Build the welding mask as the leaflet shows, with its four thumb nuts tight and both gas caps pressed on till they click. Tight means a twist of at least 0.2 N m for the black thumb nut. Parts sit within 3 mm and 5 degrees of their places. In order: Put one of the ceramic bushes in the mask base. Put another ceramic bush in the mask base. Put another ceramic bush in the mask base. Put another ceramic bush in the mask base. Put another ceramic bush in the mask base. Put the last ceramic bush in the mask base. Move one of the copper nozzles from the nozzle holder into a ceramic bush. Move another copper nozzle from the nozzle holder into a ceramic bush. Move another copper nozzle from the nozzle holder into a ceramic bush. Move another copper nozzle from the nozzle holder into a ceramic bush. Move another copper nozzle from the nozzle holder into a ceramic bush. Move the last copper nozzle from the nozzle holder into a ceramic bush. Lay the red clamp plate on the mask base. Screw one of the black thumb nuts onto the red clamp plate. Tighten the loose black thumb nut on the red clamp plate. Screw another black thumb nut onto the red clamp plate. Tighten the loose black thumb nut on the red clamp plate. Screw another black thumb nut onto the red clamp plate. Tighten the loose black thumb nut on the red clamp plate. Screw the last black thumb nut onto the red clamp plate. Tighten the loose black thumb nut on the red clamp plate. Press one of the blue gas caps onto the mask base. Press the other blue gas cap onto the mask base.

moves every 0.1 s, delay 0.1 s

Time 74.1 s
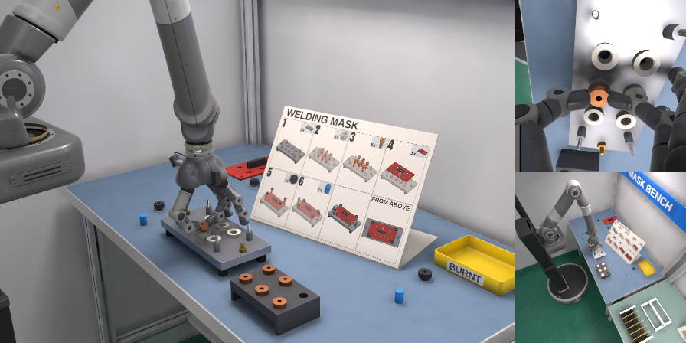C521 R462658573499600500575501566020t500476658i530595676m500519660r470595676e436494570

R500495500t500494500i500505497m500506500r500505497
R500493501t500493500i500516492m500509500r500516492
R499492501i500517491r500517491
R499495500i500516490m500505500r500520487
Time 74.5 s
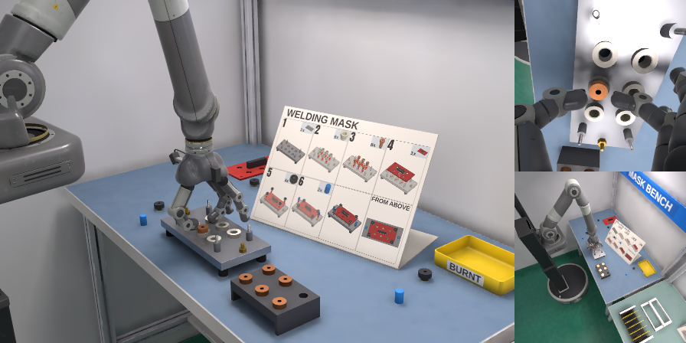C521 R462656573499600500575501566030t500471657i530601673m500525660r470600673e434492570

Ri500513490r500514490
Rt500499501i500512491r500511491
Ri500509493r500506495
R500497499r500502498
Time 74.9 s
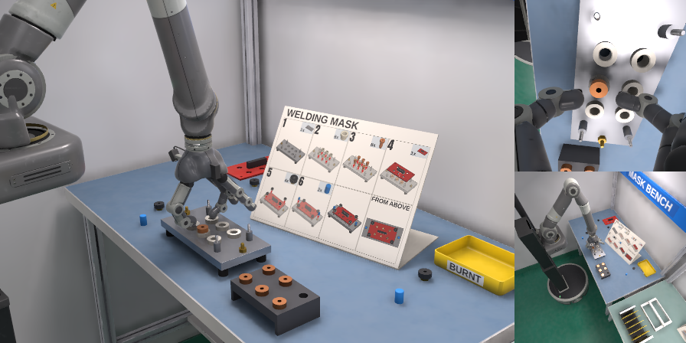C521 R462655573499600500575501566038t500468657i530620661m500530660r470622660e433491570

R502487495500501500500r500505496
R505477489500502500500
R512478474500503500500r500503497e488487489
R519485459499505500500e500493483
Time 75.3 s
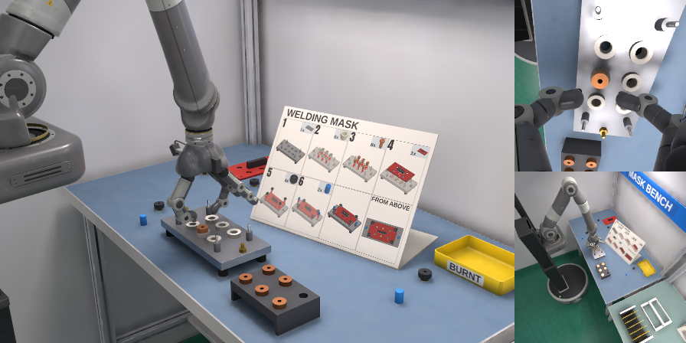C521 R463649571499600500576500565039t500467658i530625657m500530660r470624658e429487568

R523493452499505500500e511498477
R524498450500505500500e517502475
R523500449500505500500
R522500450500505500500
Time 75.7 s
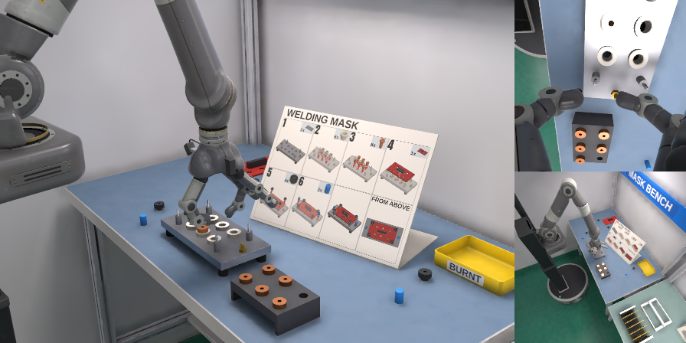C521 R474645551500600500581500559039t500467658i530625657m500530660r470624657e433486558

R523500451499505500500
R523500450499505500500
R523500450500505499500
R523500450500506499500
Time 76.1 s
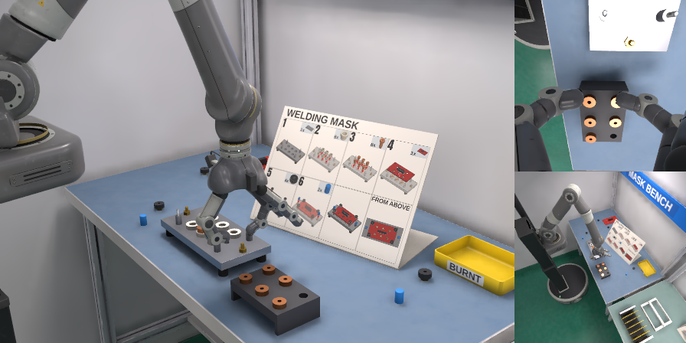C521 R485645530499600500585501553039t500467658i530625657m500530660r470625657e441489547

R523501450500506499500
R523503452499505499500
R521511454499505500500e520521480
R519520459500505500500e523526479
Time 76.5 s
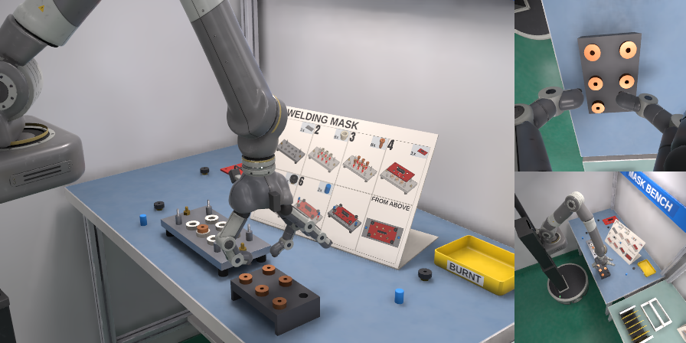C521 R496646508500600500589500546039t500467658i530625657m500530660r470625657e449494536

R513527473500504499500e520525482
R506526488
R501516498499501499500
R500505500
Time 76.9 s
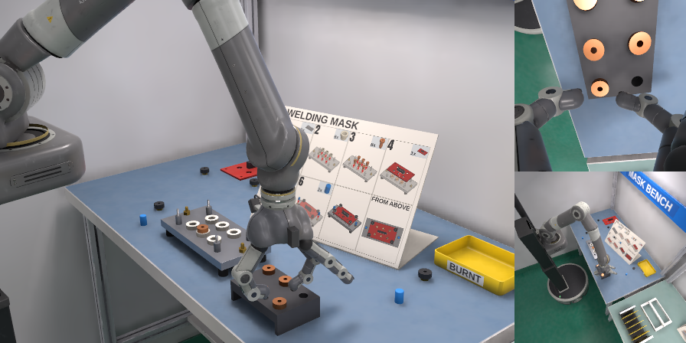C521 R503656496499600500591500540039t500467658i530625657m500530660r470625657e458505529

hold
hold
hold
hold
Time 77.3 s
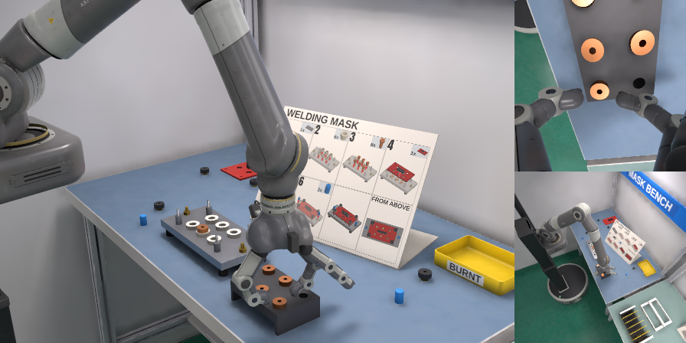C521 R503657496500600500592500540039t500467658i530625657m500530660r470625657e458506529

R499499501
hold
hold
hold
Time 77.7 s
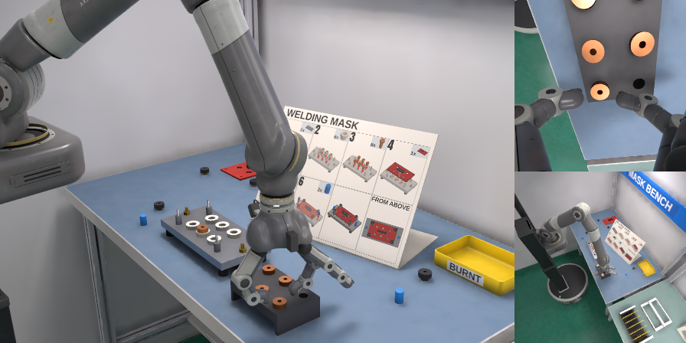C521 R502657496500600500592500540039t500467658i530625657m500530660r470625657e458506529

R501508500t500506500m500495500
R501514500501501500500
R500512500m500495500
R500506500t500503500m500495500
